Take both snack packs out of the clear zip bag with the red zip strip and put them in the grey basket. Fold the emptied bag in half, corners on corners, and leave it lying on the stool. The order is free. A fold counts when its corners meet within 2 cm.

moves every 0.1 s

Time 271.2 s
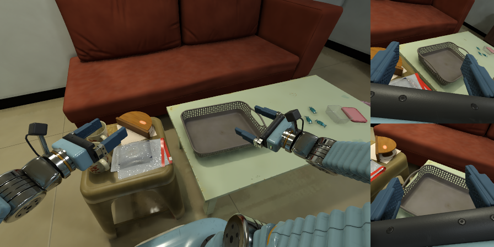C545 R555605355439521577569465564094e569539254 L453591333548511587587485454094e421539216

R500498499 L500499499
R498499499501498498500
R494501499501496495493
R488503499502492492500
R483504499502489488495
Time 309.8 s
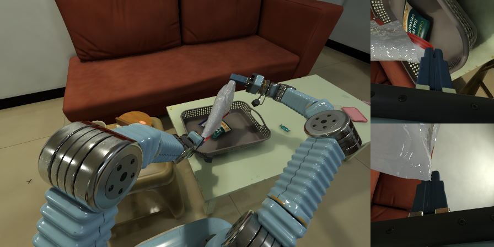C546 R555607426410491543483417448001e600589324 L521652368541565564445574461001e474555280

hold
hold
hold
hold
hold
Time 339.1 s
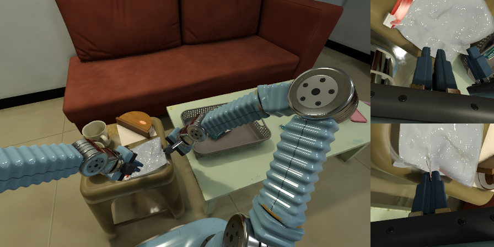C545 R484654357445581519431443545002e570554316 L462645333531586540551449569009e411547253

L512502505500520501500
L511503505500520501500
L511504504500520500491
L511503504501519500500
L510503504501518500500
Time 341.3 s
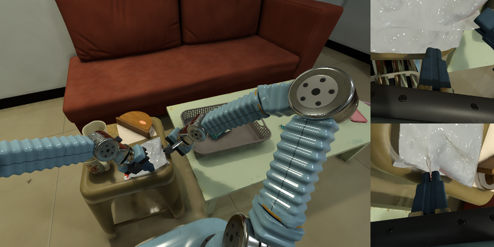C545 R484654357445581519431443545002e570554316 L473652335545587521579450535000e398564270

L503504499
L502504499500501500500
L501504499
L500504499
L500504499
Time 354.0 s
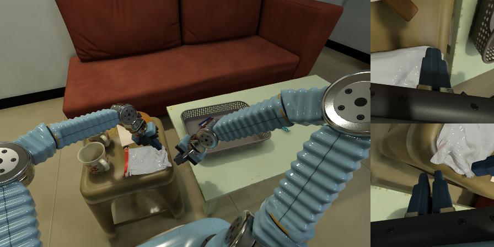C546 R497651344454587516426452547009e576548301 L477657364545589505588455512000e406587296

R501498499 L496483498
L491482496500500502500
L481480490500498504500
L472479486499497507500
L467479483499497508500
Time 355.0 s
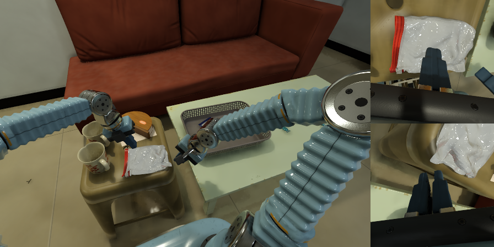C545 R497651344454587516426452547009e576548301 L453639353527596506594472519000e401570279

L492495496
hold
hold
hold
R498497499501498501500 L506500501500501498500
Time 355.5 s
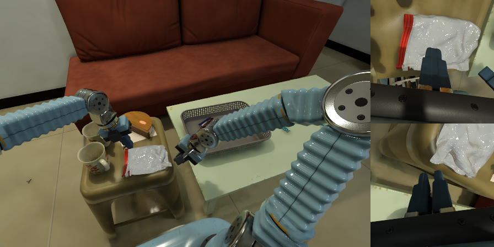C545 R497651344454587516426452547009e576548301 L451638352526596506594474520000e400569278

R495496498503497502497 L513501504501502495500
R490495497504494503500 L524503509502503490500
R486494496506492504495 L532505512503503486500
R483496496506491505500 L537509513502504485500
R482499497506491505500 L537511512502504486500
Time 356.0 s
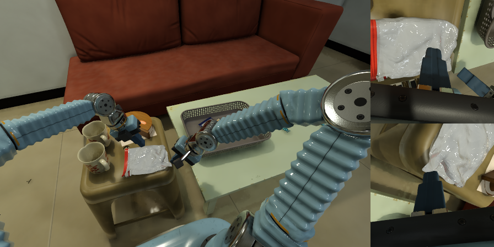C545 R491649342447583517425444535000e576548303 L464641357543590507589457515000e400576284

R483502498506491505500 L536514511502503489500
R485503499505492504500 L532515510502502491500
R489503499504494503500 L524512507502501494500
R492501500503497502500 L516508504502500496500
L508503501501500498500
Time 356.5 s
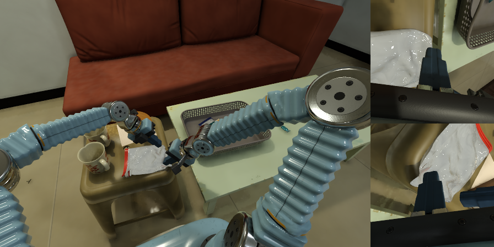C546 R484651342440578517425438522000e573550308 L478648361555583507583445510000e402585292

hold
hold
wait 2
R500499500
R500501500
R501503500
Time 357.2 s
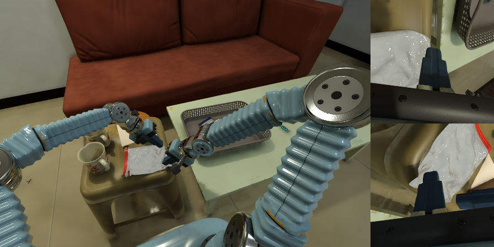C546 R484651342440578517425437521000e572550308 L479649361555583507582444510000e402586292

R501504500
R501503500
R501503500
R502504500
R501504500
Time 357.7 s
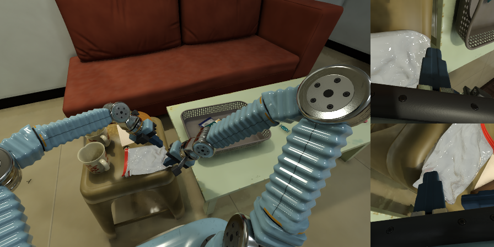C546 R485654342440578517425437521000e570550310 L479649361555583507582444510000e402586292

R501503500
R501502500
R501502499
R500502499
R500502500
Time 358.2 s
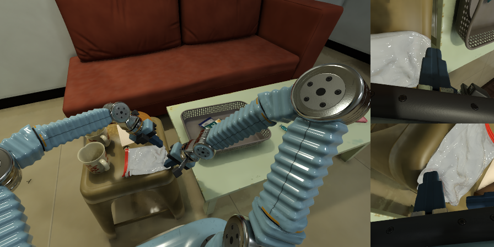C546 R485656342440578517425437521000e568550311 L479649361555583507582444510000e402586292

R501501500
R501501500
hold
R500499500
R500499500500500500500
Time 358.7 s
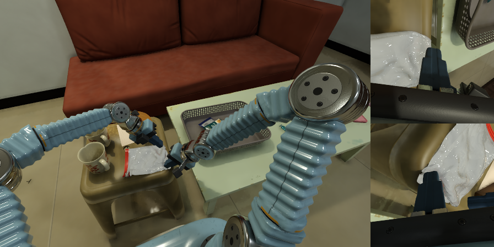C545 R485657343439578517425437521000e568550311 L479649361555583507582444510000e402586292

hold
hold
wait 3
L500500499
L501502499
L501504500
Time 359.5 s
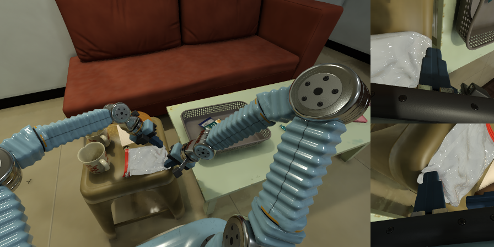C545 R485657343439578517425437521000e568550311 L479650361555583507582444510000e402586292

L501505500
L501505500
L501505499
L501504500
L501504500
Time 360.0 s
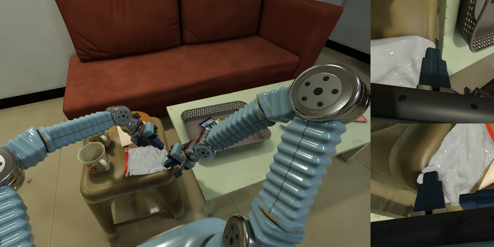C545 R485657343439578517425437521000e568550311 L480653362555583507582444510000e402587293

L500504500
L500505500
L500505501
L500504502
L499503502
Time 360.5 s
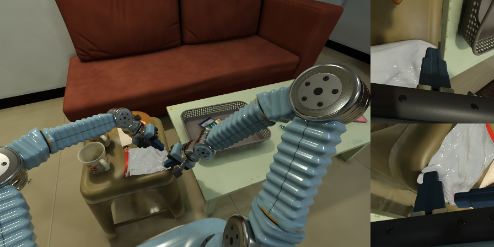C545 R485657343439578517425437521000e568550311 L480656362555583507582444510000e402589294

L499503503
L498502504
L498500505
L498499505
L498499505
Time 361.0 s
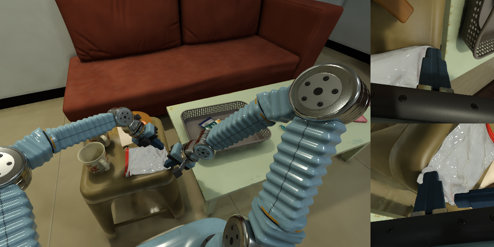C545 R485657343439578517425437521000e568550311 L479657365555583507582444510000e403591295

L498499505
L498499505
L499499503
R500499499
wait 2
L500499500
L500500500
hold
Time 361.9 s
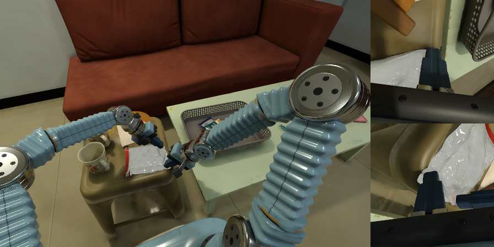C545 R485657343439578517425437521000e568550311 L478657366555583507582444510000e403592296

L500499500
R500498499 L499494499
R500497499 L498488499
R501495499 L497482499500500501500
R501492500 L494479499500499503500
R501489499 L490474498499498506500
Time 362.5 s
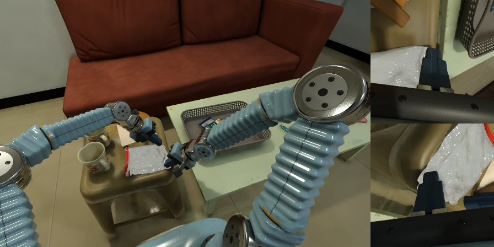C546 R485655342439578517425437521000e570550310 L477651366554584508583446511000e404588294

R500487498 L484472498498496510500
R493485497499501499500 L480470500498496511500
R484484496499503499500 L477470502499496510500
R477485495499505498500 L479473503499497508500
R476488494500505498500 L482478503499498506500
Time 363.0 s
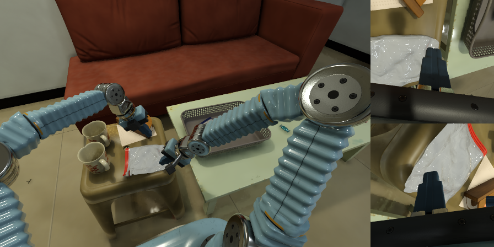C546 R480649341441579518425439525000e566546306 L467637367539592508590460518000e407577291

R475490495500505499500 L484482503499498506500
R475492496500505499500 L486484503499499505500
R477495497499504499500 L490488502
R478498498499504498500 L492492501
R478500499500504498500 L494494501
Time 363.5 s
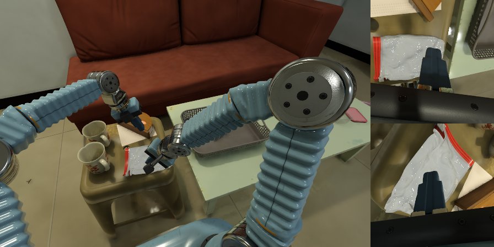C546 R468647340445581522426441532000e550541302 L461631368533594507592466520000e409574290

R475501498500505498500 L494493502
R468502499500506498500 L492492502
R463502499500507498500 L490492502
R469502499500506498500 L491493502
R480501499500504499500 L495494501
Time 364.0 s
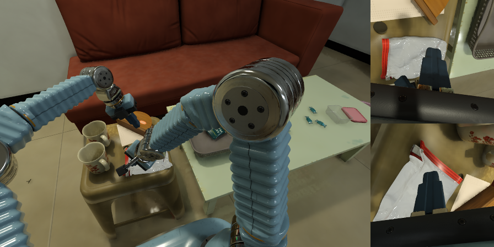C545 R453648339451583527427444540000e528540296 L457628369534594507592466520000e409574290

R491499500
hold
hold
R500499499
R499500500
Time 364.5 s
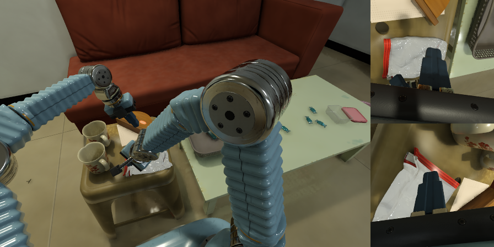C546 R450649339451583527428444541000e525540296 L456627369533594507592466520000e409574290

R499502500
R498503501 L500499500
R497504501
R497504501
R498504501
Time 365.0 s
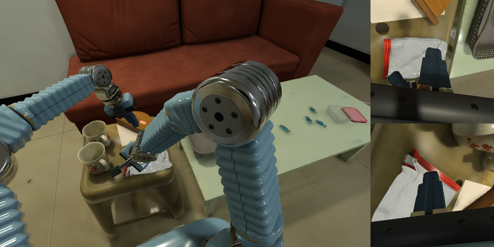C546 R449651340451583527428444541000e523541296 L456627370533594507592466520000e409574290

R497503501
R497504501
R497504501
R498504501
R498504500
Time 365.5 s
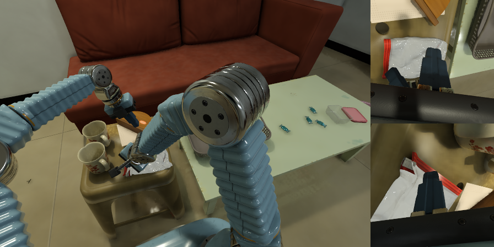C546 R447654341451583527428444541000e519543297 L456627370533594507592466520000e409574290

R498504500
R499502500
R500502500
R501502500
R501502499
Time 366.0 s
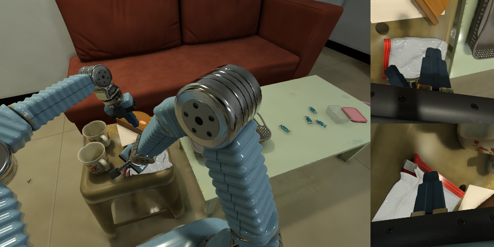C546 R447656341451583527428444541000e517543297 L456627370533594507592466520000e409574290

R500502499
R500502499
R500502500
R501501499
R500499500
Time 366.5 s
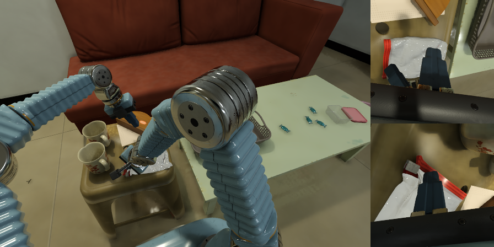C545 R447657341451583527428444541000e515544297 L456627370533594507592466520000e409574290

R500500500
hold
hold
hold
hold
R503500499
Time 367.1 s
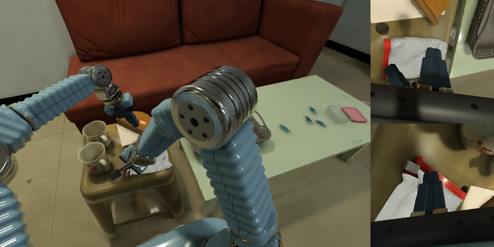C545 R447657341451583527428444541000e515544297 L456627370533594507592466520000e409574290

R505501498
R506501497
R507501497
R507501498
R506501498
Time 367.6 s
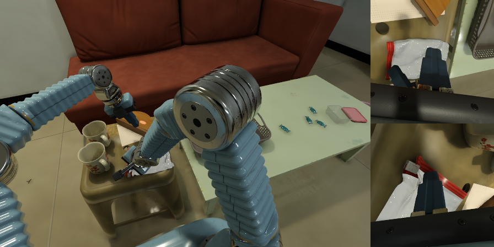C545 R449657340451583528428444541000e516543296 L456627370533594507592466520000e409574290

R504501499
hold
hold
R502499499 L498503498499500504500
R502496499 L494509495497499508500
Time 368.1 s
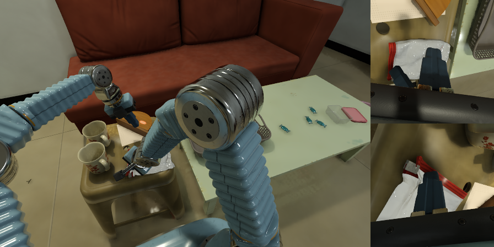C545 R450657340451583527428444541000e517543296 L456628369532595507593468520000e410574290

R502492499 L491515492495499512500
R503489499 L488519491494499515500
R506488497 L488523489494499517500
R510489494 L487527487494498517500
R513489491 L488528486494498515500
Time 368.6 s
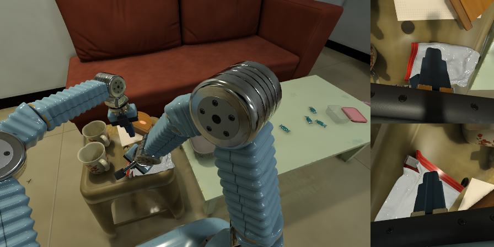C546 R453653339451583527428444541000e523541295 L450639365507600498597494524000e415573292

R516491490 L489528487494499513500
R513493492 L492522490496499510500
R509495494 L495514493498500507500
L497505496
hold
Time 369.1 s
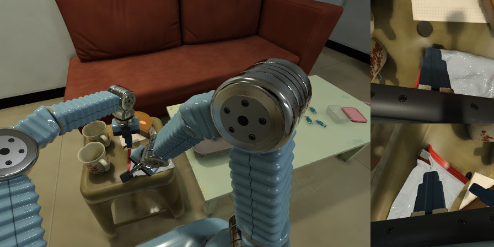C545 R458650335451583527428444541000e529538291 L446649360492599491596510525000e417574295

hold
hold
hold
L500503499
L500507498
L500509497
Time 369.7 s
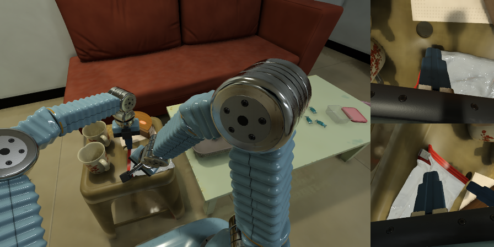C545 R458650335451583527428444541000e528538292 L446651360492599491596510525000e417575295

L500507497
L500506498
L501505499
L502504498
L502503496
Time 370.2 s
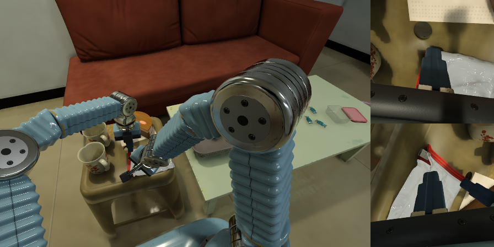C546 R458650335451583527428444541000e528538292 L446655359492599491596510525000e416576295

L502502495
L502501495
L502500496
L502499496
hold
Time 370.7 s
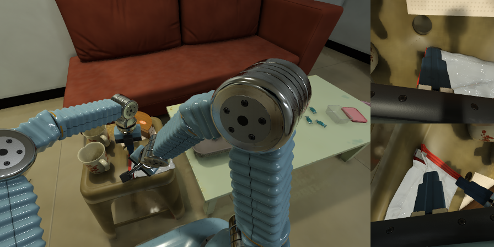C545 R458650335451583527428444541000e528538292 L447656357492599491596510525000e416575294

hold
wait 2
R501498499500501500500
R502499498500505500500
R502500497500510500500 L500499499
R503501497500514500500
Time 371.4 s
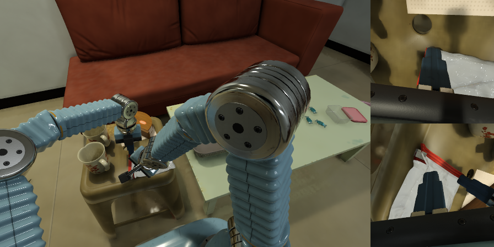C546 R458650335453583530431444546000e525538287 L447656357492599491596510525000e416575294

R504501497500516500500
R504501496500517500500
R504501496501517500500
R504501496501518499500
R504500496500518500500
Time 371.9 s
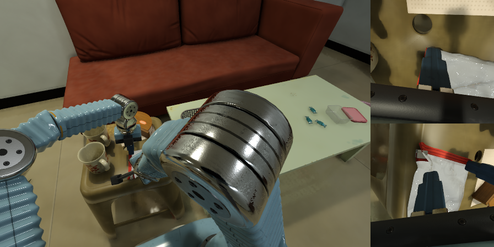C545 R461651333465583543447444564000e513539271 L447656357492599491596510525000e416575294

R504501496500517500500
R505502496500516500500
R504503497501512500500
R503504498501508500500
R503504499500505499500
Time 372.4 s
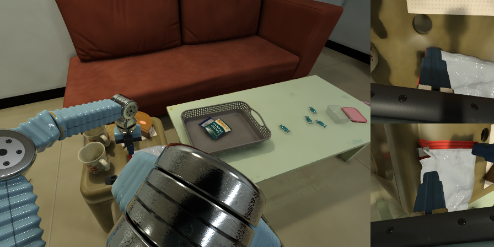C545 R462653332475583550464444575000e505543259 L447656357492599491596510525000e416575294

R502504499500504500500
R501503499500502500500
R501503499
R501502500
R501502500
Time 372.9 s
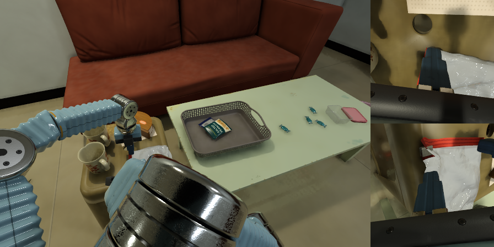C545 R463656332478583551467444576000e502545258 L447656357492599491596510525000e416575294

R500502499
R500502499
R500502500
R501501500
hold
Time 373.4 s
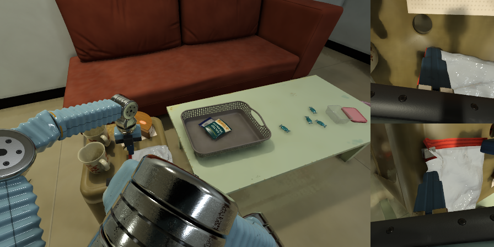C545 R463657332478583551467444576000e501545259 L447656357492599491596510525000e416575294

hold
hold
L501499499500499500500
L502500499500498500500
L502500498500497500500
L502500496500496500500
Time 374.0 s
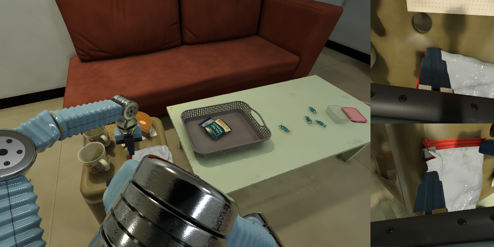C545 R463657332478583551467444576000e501545259 L448657356492599491595510528000e416575294

L502499496500495500500
L502499496500495500500
L502499496500496500500
L502499496500497500500
hold
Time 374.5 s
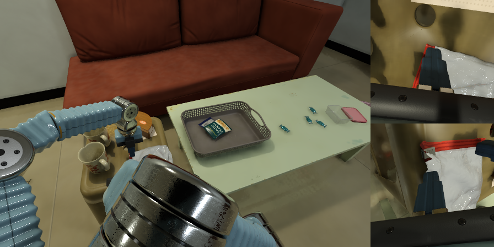C545 R463657332478583551467444576000e501545259 L448657354493599490593510535000e416574293

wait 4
L501499499500499500500
L501500499500498500500
L501501499500497500500
L501501498
L501501498
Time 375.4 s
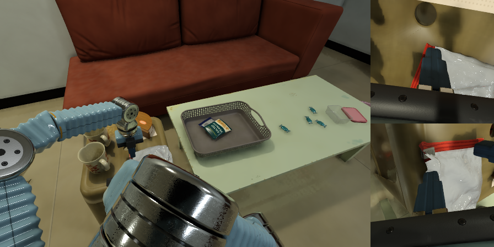C545 R463657332478583551467444576000e501545259 L449658354493599490592510538000e416574294

L500501499500499500500
L500501500
R500500500 L500502500
hold
L500503499
R500499500 L500499499
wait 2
